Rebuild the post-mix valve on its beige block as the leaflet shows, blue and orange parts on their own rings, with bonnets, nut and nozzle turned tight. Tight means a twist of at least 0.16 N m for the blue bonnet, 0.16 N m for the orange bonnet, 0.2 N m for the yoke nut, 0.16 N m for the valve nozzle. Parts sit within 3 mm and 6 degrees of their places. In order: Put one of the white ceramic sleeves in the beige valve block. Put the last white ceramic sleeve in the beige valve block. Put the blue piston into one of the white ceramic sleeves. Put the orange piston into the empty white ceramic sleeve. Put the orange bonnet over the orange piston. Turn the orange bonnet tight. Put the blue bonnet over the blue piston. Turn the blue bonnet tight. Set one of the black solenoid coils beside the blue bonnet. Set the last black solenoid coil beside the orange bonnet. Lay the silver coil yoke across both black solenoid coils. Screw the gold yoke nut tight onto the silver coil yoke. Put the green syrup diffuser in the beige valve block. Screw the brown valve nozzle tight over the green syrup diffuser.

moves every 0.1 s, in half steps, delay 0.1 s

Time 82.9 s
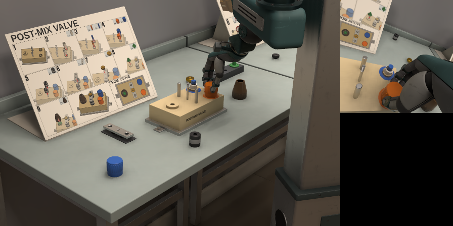C526 R537661631480598493466500594031t518525625i522570625m504572624e546526631

R494498496524434461500t499497500i500503500m500504500
R492500492536418454500
R494502490544412456500t499501500i500499500m500496500
R495502488548418464500m500494500
R499504488545434474500t498506500i499494500m500497501
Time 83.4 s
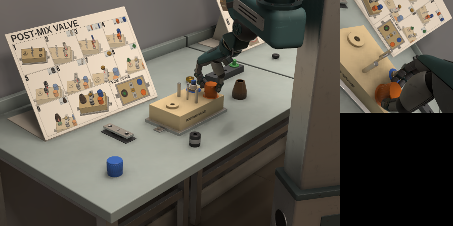C526 R537661631513596525413499549034t517522625i522572626m504572624e541525626

R500502492529462485500t498501500m500502501
R500500498510488496500t498501500i499499500m500501501
R500500500498502500500t499512497i500492498m501496499
R500500502492510502500t501524493i499486496m501492498
R500498506479528511500t502531489i499480494m500490497
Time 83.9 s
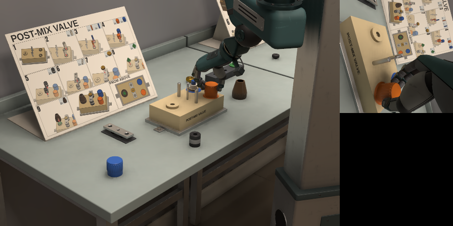C526 R537661630514592537406500535031t517524625i521570626m504571625e539528626

R498498508467548518500m500491497
R500496510461560524500i499480494m500490497
R502496510463562528500
R504498510467564530500i499481494
R506498508472564533500t502527491m501491498
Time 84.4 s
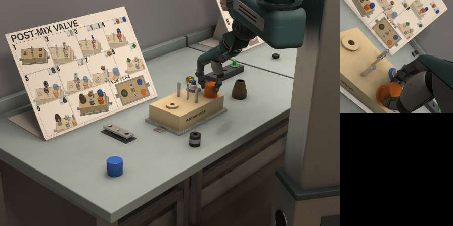C526 R537661631505600505431499572029t517526624i521569625m504570624e542523627

R508498506476564537500t501526491i499483495m501492498
R510498506480560537500t501525492i499484495
R508498504489538525500t501524492i499485495m500493498
R504498502496516510500t501523493i499485496m500493499
Rt500523493
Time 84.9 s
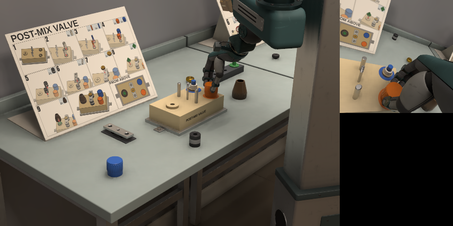C526 R537661631477597493469500595029t518525624i521569625m504570624e546526631

R502498500500500500500i499486496
Rt500517495i499489497m500495499
R502498500502492494500t500506499i500496499m500498500
R500496498505480488500t500499500i500501500m500501500
R496496496515456473500t499497500i500503500m500503500
R494498494524432459500t499496500i500504500m500505500
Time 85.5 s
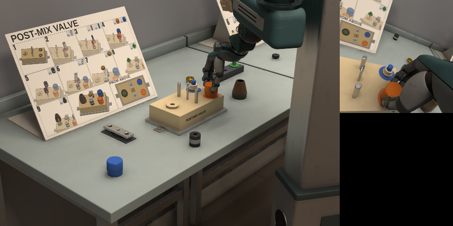C526 R537661631481598493464500593031t519524625i522570626m504571625e546525631

R492500492536416454500
R491502488544410456500t499500500i500499500m500498500
R495504488548418464500t499500500
R499504488547434474500t497506500i500494500m501496501
R502502492529462487500i500494500m501496501
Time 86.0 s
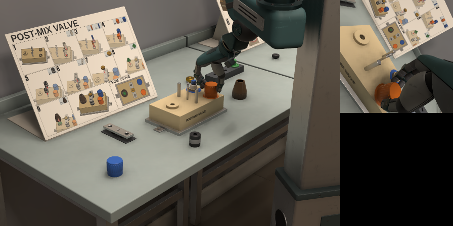C526 R537661631513596525413499549036t517521625i521572626m504572625e541525626

R500500496510488496500t498502500i500498500m500495500
R500500500498502500500t500506498i499494498m500497498
R500500502492510502500t501518495i499488496m500495497
R500498504478528509500t502527492i499482495m501492497
R500496506465548518500t502529490i499481494m500491497
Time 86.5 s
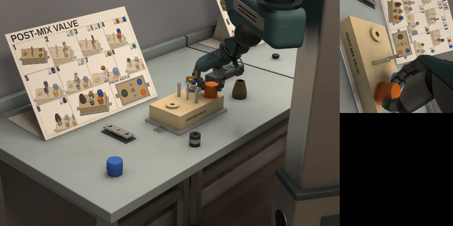C526 R537661630514592536407500536031t516523624i521569625m504570625e539527626

R502496508461558524500t503530490i499480494m500490497
R502496508465562528500
R504496508469564530500t505529490
R506496508472564533500t506528491i499482495
R510498508476564537500t506526492i498485495m501491498
